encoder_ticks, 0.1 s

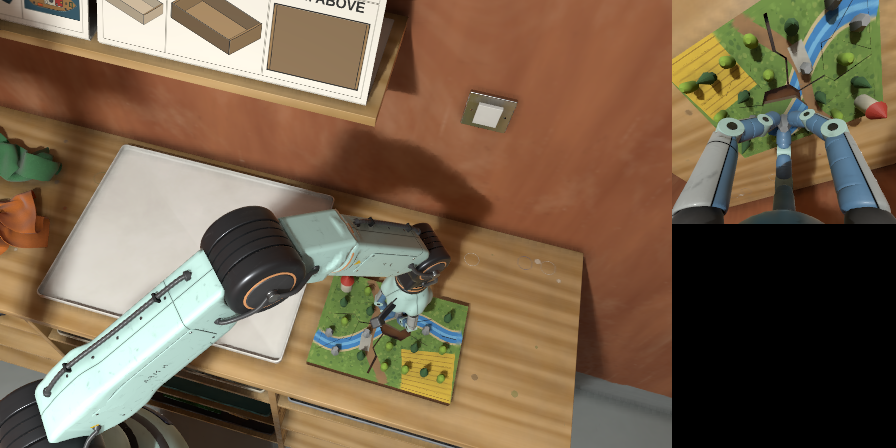R joints 45 49 81 4 48 -82, 416 -420 91, 0 1 -100, 83 56 1, 11, tips 0 -13 146, 12 6 146, -12 7 146. Torso joints 321. Base. Camera -83 -381 1200, 51 10 -85, 27 -96 4
2560,2609,2967,2097,2592,1113,11,0,-13,146,12,6,146,-12,7,146,321,0,0,2048

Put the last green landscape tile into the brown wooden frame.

2564,2614,2960,2094,2590,1106,9,0,7,134,-13,-10,128,14,-7,127,321,0,0,2048
